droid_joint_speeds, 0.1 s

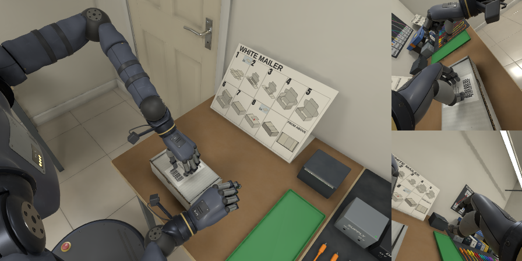R joints 2 63 -44 128 -62 -58 107, 503 -271 963, 86 -3 -50, 50 -2 87, 24, tips 15 20 125, 15 74 126, 7 44 74, -10 40 66, -22 39 60. L joints 96 15 -119 103 68 -26 32, 450 -88 893, 1 -3 -100, -32 95 -3, 31, tips 18 -24 125, 21 -69 125, 4 -69 125, -12 -70 122, -27 -72 109. Torso joints 704. Base. Camera 245 -478 1569, 37 55 -75, 84 -55 1

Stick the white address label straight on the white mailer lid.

[0.01, -0.01, 0.00, -0.03, 0.01, 0.02, 0.01, 0.75, 0.000, 0.000, 0.000, 0.000, 0.000, 0.000, 0.000, 0.000, 0.000, 0.000, 0.000, 0.000, 0.000, 0.000, 0.000, -0.23, 0.00, 0.04, 0.04, -0.39, -0.10, 0.23, 0.68, 0.000, 0.000, 0.000, 0.000, 0.000, 0.000, 0.000, 0.000, 0.000, 0.000, 0.000, 0.000, 0.000, 0.000, 0.000, 0.001, 0.000, 0.000, 0.00]
